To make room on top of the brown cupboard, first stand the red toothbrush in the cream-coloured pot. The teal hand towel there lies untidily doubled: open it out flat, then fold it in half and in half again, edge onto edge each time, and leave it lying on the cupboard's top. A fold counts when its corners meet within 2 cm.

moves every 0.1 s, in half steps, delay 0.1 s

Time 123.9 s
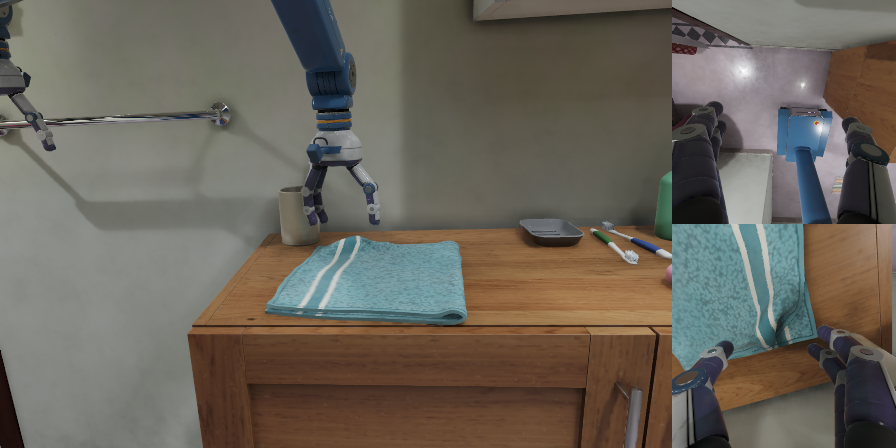C514 R496544452500600500409500542086t500434645i512544651m488532652e475443380 L348507468500600500599500489126t500575645i512426647m488426647e340420386

Ri500492498m500480496
Rt500499500i500492497
Rt500498500i500493497
R501502489500500500500i500496498
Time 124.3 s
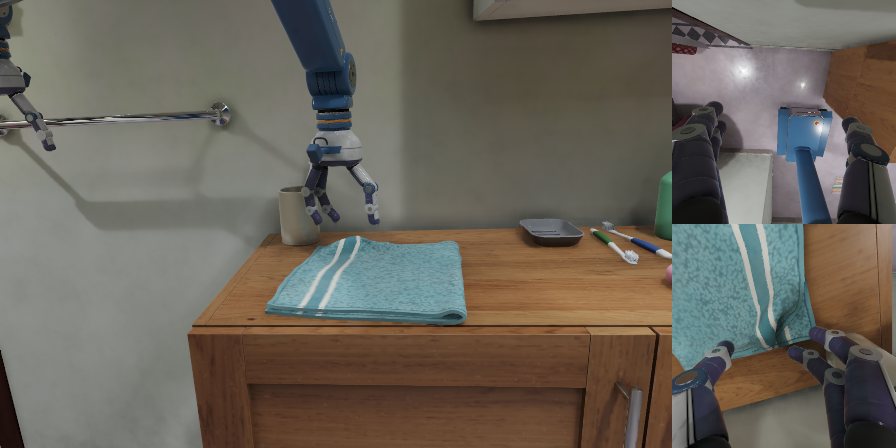C514 R496544452500600500409500542070t500434645i512533647m488510647e475443380 L348507468500600500599500489126t500575645i512426647m488426647e340420386

R503514488503496499500
R508528488506492501500
R509536486509490500500
R511536487509490500500
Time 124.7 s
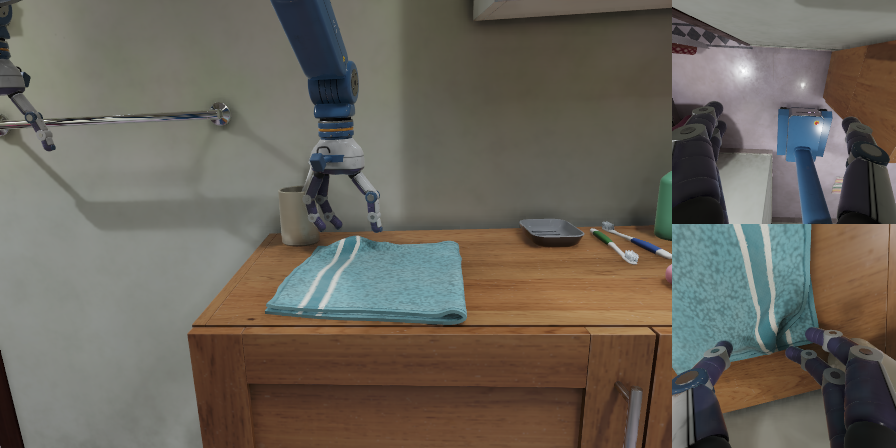C514 R497548452499600502408499539070t500433645i512531646m488509647e475444380 L348507468500600500599500489126t500575645i512426647m488426647e340420386

R508532488
R504526491
hold
R499502493
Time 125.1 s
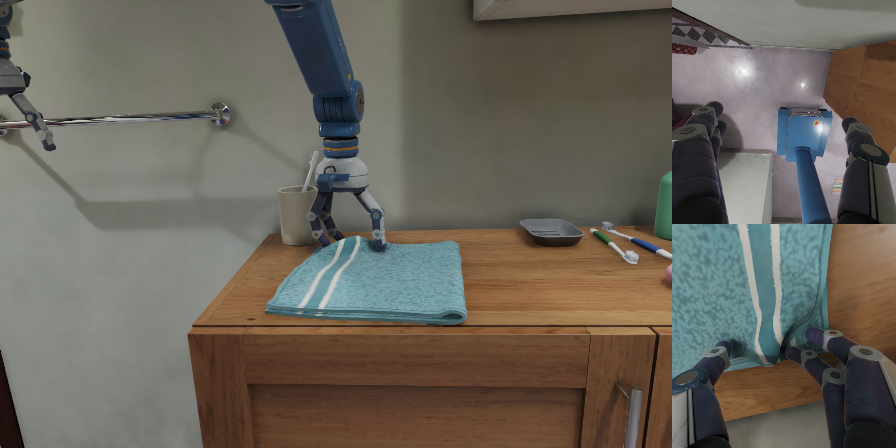C514 R498555451499600505406497535070t500433645i512531646m488509647e477447381 L348507468500600500599500489126t500575645i512426647m488426647e340420386

hold
hold
R512498490
R520500485
